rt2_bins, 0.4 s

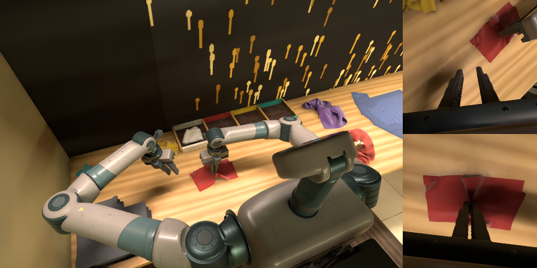R 535 8 35, 0 0 -100, -2 -100 0, 6. L 539 212 143, 0 -35 -94, -50 -81 30, 30. Base. Camera -118 326 1097, 63 -25 -73, -37 -93 -1

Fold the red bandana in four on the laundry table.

0 128 129 134 128 128 128 245 128 128 128 128 128 128 196 128 128 128
